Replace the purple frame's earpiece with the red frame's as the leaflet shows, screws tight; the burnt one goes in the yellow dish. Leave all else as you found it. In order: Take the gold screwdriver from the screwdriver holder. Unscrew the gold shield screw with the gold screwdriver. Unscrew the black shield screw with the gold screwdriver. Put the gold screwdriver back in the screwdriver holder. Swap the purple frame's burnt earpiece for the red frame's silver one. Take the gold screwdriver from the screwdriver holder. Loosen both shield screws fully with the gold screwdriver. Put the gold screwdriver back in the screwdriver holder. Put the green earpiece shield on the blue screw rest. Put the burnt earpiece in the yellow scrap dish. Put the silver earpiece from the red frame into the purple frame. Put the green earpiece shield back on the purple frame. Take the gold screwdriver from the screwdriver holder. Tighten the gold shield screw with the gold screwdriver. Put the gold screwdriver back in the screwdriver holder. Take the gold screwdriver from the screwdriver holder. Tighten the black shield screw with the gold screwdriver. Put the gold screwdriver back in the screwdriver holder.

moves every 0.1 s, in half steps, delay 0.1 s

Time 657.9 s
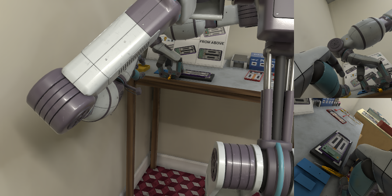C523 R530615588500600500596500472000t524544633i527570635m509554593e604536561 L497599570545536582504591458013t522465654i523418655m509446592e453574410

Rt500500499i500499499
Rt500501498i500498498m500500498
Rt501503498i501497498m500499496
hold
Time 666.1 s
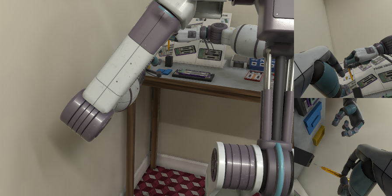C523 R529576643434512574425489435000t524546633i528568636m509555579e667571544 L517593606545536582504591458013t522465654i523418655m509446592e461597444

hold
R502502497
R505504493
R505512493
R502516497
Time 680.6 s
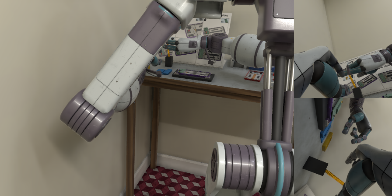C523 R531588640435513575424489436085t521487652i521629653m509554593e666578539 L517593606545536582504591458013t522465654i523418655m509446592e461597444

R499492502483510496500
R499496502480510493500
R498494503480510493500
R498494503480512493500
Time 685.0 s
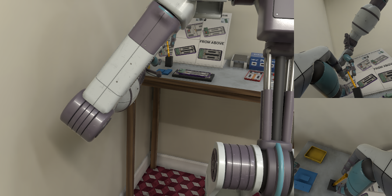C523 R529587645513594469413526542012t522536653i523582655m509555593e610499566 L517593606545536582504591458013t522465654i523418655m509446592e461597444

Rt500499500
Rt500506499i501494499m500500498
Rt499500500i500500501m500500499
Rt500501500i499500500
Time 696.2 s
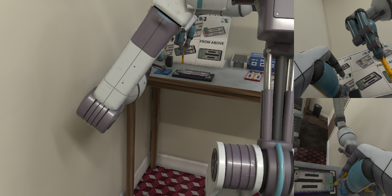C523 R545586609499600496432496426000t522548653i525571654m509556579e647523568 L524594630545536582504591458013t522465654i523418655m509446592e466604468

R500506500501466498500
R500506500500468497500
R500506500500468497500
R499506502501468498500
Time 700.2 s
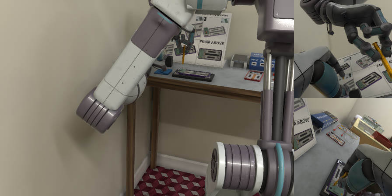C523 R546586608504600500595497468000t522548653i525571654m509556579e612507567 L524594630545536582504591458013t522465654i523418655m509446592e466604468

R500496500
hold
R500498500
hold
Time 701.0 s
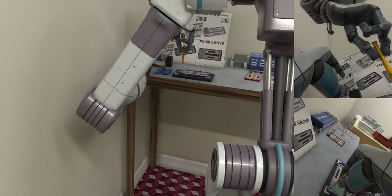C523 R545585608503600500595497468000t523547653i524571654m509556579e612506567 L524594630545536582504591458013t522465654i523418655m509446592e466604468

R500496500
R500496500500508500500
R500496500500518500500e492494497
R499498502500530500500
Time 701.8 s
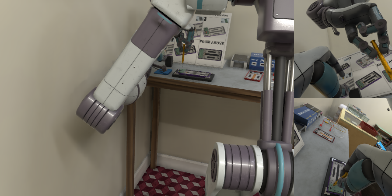C523 R545584608504600500580497440000t523547653i524571655m509556579e610507567 L524594630545536582504591458013t522465654i523418655m509446592e466604468

R502500501500578500500
R502504501499582502500
R500502503499584502500
R502500504499584502500
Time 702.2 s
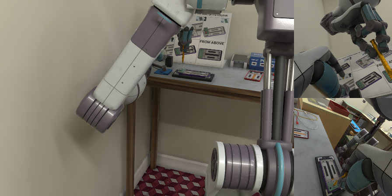C523 R545584608503600498536497407000t523547653i524571655m509556579e613511567 L524594630545536582504591458013t522465654i523418655m509446592e466604468

R503500502499582502500t502516494
R503498502499582502500
R503500502499584504500e605522503
R503500502499584504500e614532497
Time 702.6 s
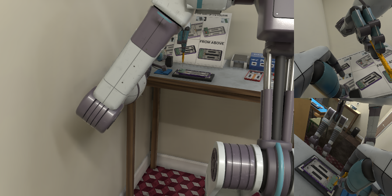C523 R545584609503600497476497403000t523548653i524571655m509556579e629515569 L524594630545536582504591458013t522465654i523418655m509446592e466603468

R503500502500584503500
R503502500500584503500
R502496501502582504500
R503498500501574506500
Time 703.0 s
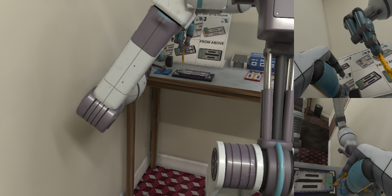C523 R545584609501600496423498436000t523548653i524571655m509556579e651518568 L524594630545536582504591458013t522465654i523418655m509446592e466603468

R502498497501564506500
R502500497500554503500
R501498498500544503500
R501500498500534503500
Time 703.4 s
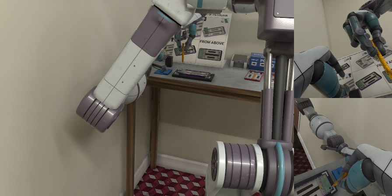C523 R545584609498600496402498480000t523548653i524571655m509556579e667513565 L524594630545536582504591458013t522465654i523418655m509446592e466603468

R503502500503522502500
R501506498
R502508501502498501500
R500506500499492502500
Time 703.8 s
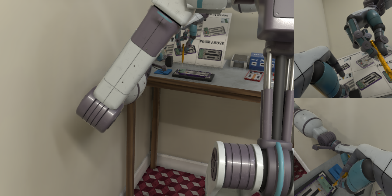C523 R546584609497600498400497498000t523548653i524571655m509556579e671509564 L524594630545536582504591458013t522465654i523418655m509446592e466603468

R497506500500488500500
R500506500500490500500
R500504500500492500500
R500502500
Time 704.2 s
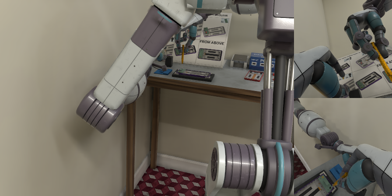C523 R545586609497600497400496491000t523548653i524571655m509556579e670512564 L524594630545536582504591458013t522465654i523418655m509446592e466603468

hold
hold
R498500499500498500500
R498500499500496500500
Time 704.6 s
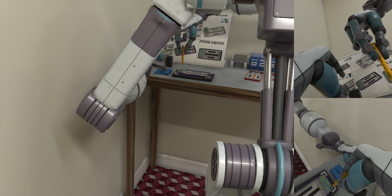C523 R545586609497600497401496489000t523548653i524571655m509556579e670513564 L524594630545536582504591458013t522465654i523418655m509446592e466603468

R498500499500494500500
R500502500500494500500
R500504500500496500500
R498504499500496500500
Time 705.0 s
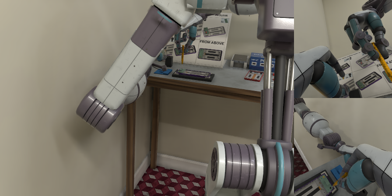C523 R545586609497600497401496485000t523548653i524571655m509556579e669514565 L524594630545536582504591458013t522465654i523418655m509446592e466603468

R500504497
hold
hold
hold
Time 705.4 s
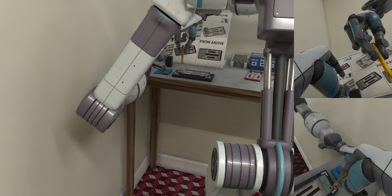C523 R545586609496600497401496483000t523548653i524571655m509556579e669515565 L524594630545536582504591458013t522465654i523418655m509446592e466603468

R500504500498494499500
R500504500498488499500t501515494i503483493
R500504500500482500500
R500504500500478500500
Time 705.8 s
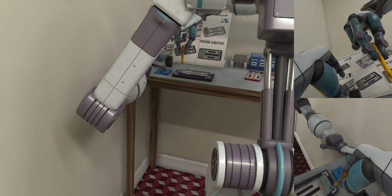C523 R545586609497600497403496478000t522547653i524571654m509556579e667515565 L524594630545536582504591458013t522465654i523418655m509446592e466603468

R500504500500472500500
R500504500501470498500
R500504500500468500500
R500504500498468499500
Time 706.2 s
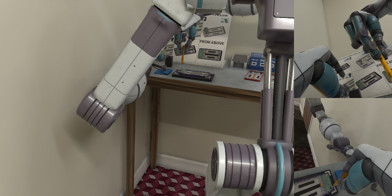C523 R545586609497600497409496458000t522547652i524570654m509556579e663518566 L524594630545536582504591458013t522465654i523418655m509446592e466603468

R500504500498468499500
R499502502501468498500
R500502500501468498500
R500504500500468497500
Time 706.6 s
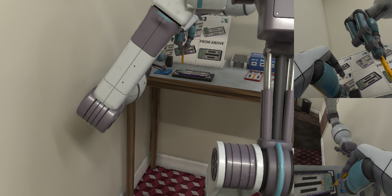C523 R545586609498600496422496438000t522547652i524570654m509556579e655520567 L524594630545536582504591458013t522465654i523418655m509446592e466603468

R498504499498468499500
R499504502500468500500
R499504502501468498500
R500504500500468497500
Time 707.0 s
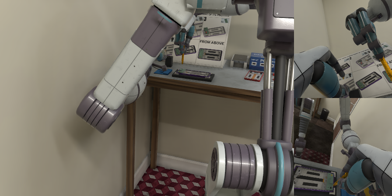C523 R545586609498600496438496421000t522547652i524570654m509556579e646521568 L524594630545536582504591458013t522465654i523418655m509446592e466603468

R501504498500468497500
R500504497501468498500
R498504499501468498500
R500504500501468498500
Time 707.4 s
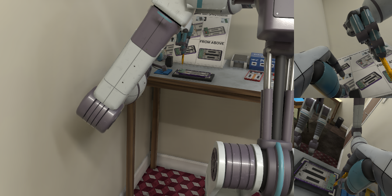C523 R545586608499600496458496409000t522547652i524570654m509556579e638520568 L524594630545536582504591458013t522465654i523418655m509446592e466603468

R500504500501468498500
R501502498500468497500
R501502498500468497500
R502504501501468498500
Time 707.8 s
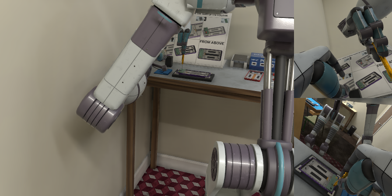C523 R545586608501600496481496402000t522547652i524570654m509556579e630519568 L524594630545536582504591458013t522465654i523418655m509446592e466603468

R499504502501468498500
R499504502500468500500
R500504500500468500500
R500504500501468498500
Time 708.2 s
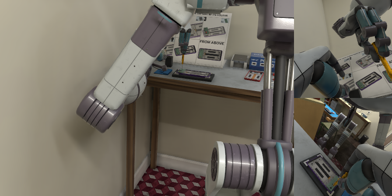C523 R545586608501600496504496400000t522547652i524570654m509556579e622518568 L524594630545536582504591458013t522465654i523418655m509446592e466603468

R500504500501468498500
R500504500501468498500
R500504500501468498500
R500504500501468498500
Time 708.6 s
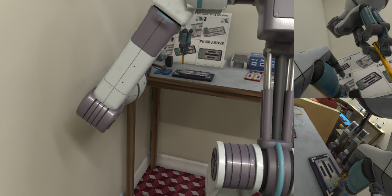C523 R545586608502600497527497404000t522547652i524570654m509556579e617516567 L524594630545536582504591458013t522465654i523418655m509446592e466603468

R500504500501468498500
R500504500501468498500
R500504500501468498500
R500504500500468500500
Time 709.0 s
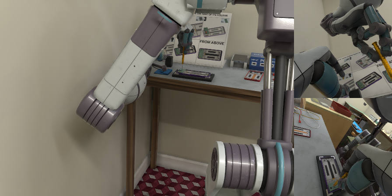C523 R545586608503600498549497413000t522547652i524570654m509556579e613514567 L524594630545536582504591458013t522465654i523418655m509446592e466603468

R502504501500468500500e488482499
R502504501501468498500
R502504501501468498500
R501504498500468500500
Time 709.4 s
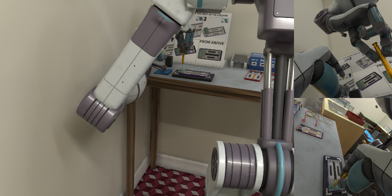C523 R545586608503600499568497427000t522547652i524570654m509556579e611511566 L524594630545536582504591458013t522465654i523418655m509446592e466603468

R500504500500468500500
R500504500500468500500
R500504500501468498500
R500504500501468498500
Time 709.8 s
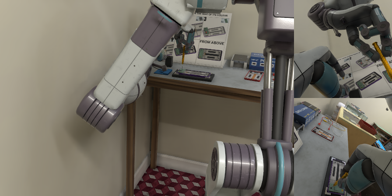C523 R546586608503600499583497445000t522547652i524570654m509556579e610508566 L524594630545536582504591458013t522465654i523418655m509446592e466603468

R500504500500470500500e508498503
R502504501500474500500
R502504501500480500500e510506502
R502504501500486500500
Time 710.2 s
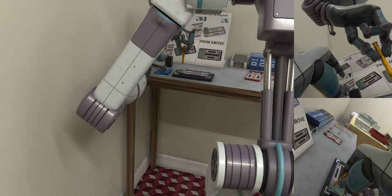C523 R546586608504600500593497463000t522547652i524570654m509556579e612506567 L524594630545536582504591458013t522465654i523418655m509446592e466604468

R500504500500492500500
hold
hold
hold
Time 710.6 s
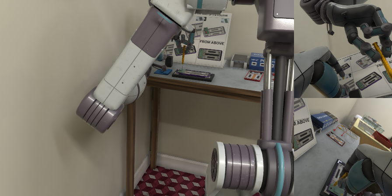C523 R546586608504600501595497468000t522547652i524570654m509556579e613507567 L524594630545536582504591458013t522465654i523418655m509446592e466604468

R500504500500494500500
R500504500500488500500
R502504501500482500500e509508501
R500504503500478500500
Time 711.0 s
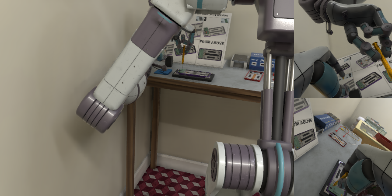C523 R546586608504600501596497474000t522547652i524570654m509556579e613506567 L524594630545536582504591458013t522465654i523418655m509446592e466604468

R499504502500474500500e513504502
R502504501500470500500e519508504
R503504500500468500500e524512504
R502504501500468500500
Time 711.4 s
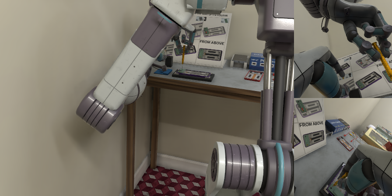C523 R546586608503600501600497494000t522547652i524570654m509556579e616507568 L524594630545536582504591458013t522465654i523418655m509446592e466604468

R500504500500468500500e522508503
R500504500502468501500e527518504
R500506500502468501500
R500506500500468500500e525510503
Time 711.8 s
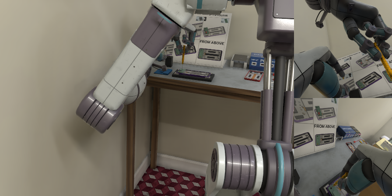C523 R546586608503600502598497517000t522547652i524570654m509556579e621509568 L524594630545536582504591458013t522465654i523418655m509446592e466604468

R500504500500468500500e528520502
R502506501500468500500
R502506501500468500500e529510501
R500504500500468500500e532520500
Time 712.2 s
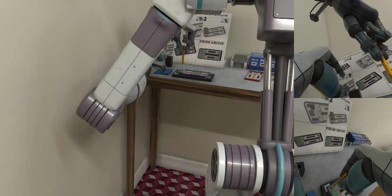C523 R546586608503600503592496540000t522547652i524570654m509556579e626511569 L524594630545536582504591458013t522465654i523418655m509446592e466604468

R500504500500468503500
R500506500500468503500e530498502
R502504501500468500500e532508500
R502504501500468500500e534522500
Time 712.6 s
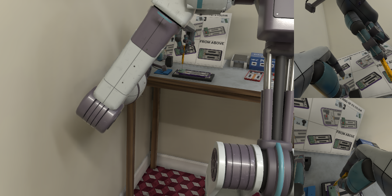C523 R546586608501600503580497561000t522547652i524570654m509556579e632512569 L524594630545536582504591458013t522465654i523418655m509446592e466603468

R502504501502468501500
R502504501502468501500e536512498
R500504500499468502500
R500504500499470502500
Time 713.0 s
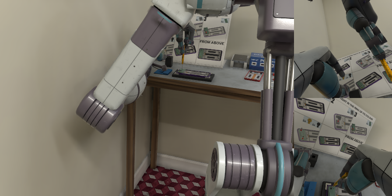C523 R546586608501600503561497579000t522547652i524570654m509556579e641514569 L524594630545536582504591458013t522465654i523418655m509446592e466603468

R502504501500468500500
R502504501500468500500
R502504501499468502500
R502504501499468502500t503517494i503484494
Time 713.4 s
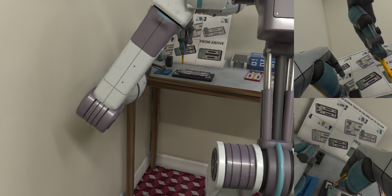C523 R546586609500600504543497590000t522547652i524570654m509556579e645512569 L524594630545536582504591458013t522465654i523418655m509446592e466603468

R502504501500468503500e538500497
R502504501500468503500e541516494
R502504501499468502500
R502504501500468500500
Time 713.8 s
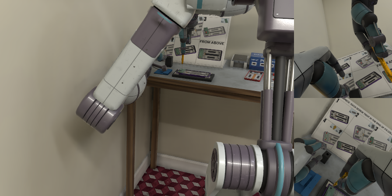C523 R546586609499600504521497598000t522547652i525570654m509556579e653512568 L524594630545536582504591458013t522465654i523418655m509446592e466604468

R501504498500468500500
R501504498499468502500
R502504501499468502500
R502504504499468502500
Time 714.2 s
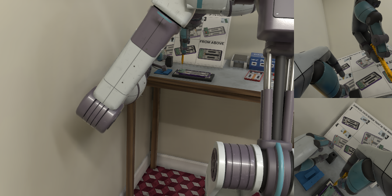C523 R546586608498600503498497600000t522547652i525570654m509556579e660510567 L524594630545536582504591458013t522465654i523418655m509446592e466603468

R500504503499468502500
R500504500500468503500
R500504500500468503500
R500504500499468502500
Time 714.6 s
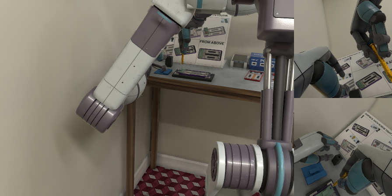C523 R546586609497600503474496597000t522547652i525570654m509556579e666508566 L524594630545536582504591458013t522465654i523418655m509446592e466603468

R502506501499468502500
R502506501499468502500
R502504501499468502500
R500504503499470502500
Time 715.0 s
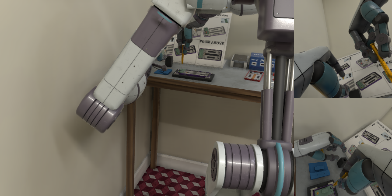C523 R546586609497600502452497588000t522547652i525570654m509556579e671507565 L524594630545536582504591458013t522465654i523418655m509446592e466603468

R500504503500472500500
R500504503500474500500
R500504500499480502500
R500504500499486502500
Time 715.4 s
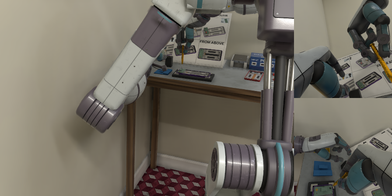C523 R546586609497600502436496576000t522547652i525570654m509556579e674505564 L524594630545536582504591458013t522465654i523418655m509446592e466603468

R502504501499492502500
hold
hold
hold
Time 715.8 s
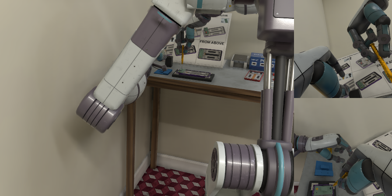C523 R546586609496600501432496573000t522547652i525570654m509556579e675504563 L524594630545536582504591458013t522465654i523418655m509446592e466603468

R500502500498500499500
R501500498
R503498500
R502496501
hold
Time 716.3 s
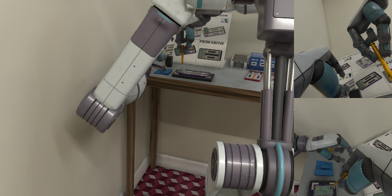C523 R546586609496600500432497573000t522547652i525570654m509556579e675504563 L524594630545536582504591458013t522465654i523418655m509446592e466603468

R500496500
R500498500
hold
hold
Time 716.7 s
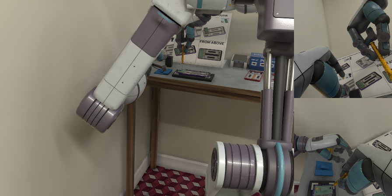C523 R546585609496600500432497573000t522547652i525570654m509556579e675503563 L524594630545536582504591458013t522465654i523418655m509446592e466603468

R500490500 L496500488
R502480501502500501500 L493500475
R500474503 L491500464
R499476504 L490498462
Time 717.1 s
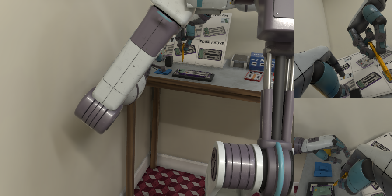C523 R546583610496600501432496573000t522547652i525570654m509556579e676502563 L523594627545536582504591458013t522465654i523418655m509446592e465603466

R496476509 L489500460
R494478513502500501500 L489498460
R492480519 L488500458
R492482526 L488498458
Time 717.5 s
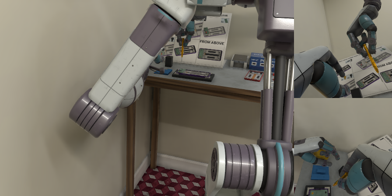C523 R545578612495600502432495573000t522547652i525570654m509556579e675500563 L520593618545536582504591458013t522465654i523418655m509446592e463601457

R488486531 L489502460
R487490532502500501500 L489502463
R487496532 L490502466
R487498532 L492500470
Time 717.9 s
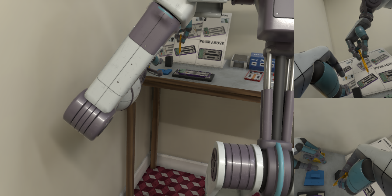C523 R543575618495600502432495573000t522547652i525570654m509556579e672498564 L518594609544536582504591458013t522465654i523418655m509446592e462599448

R485500531502500501500 L495500482
R484502530
R483504532 L499500502
R484502533 L499500502
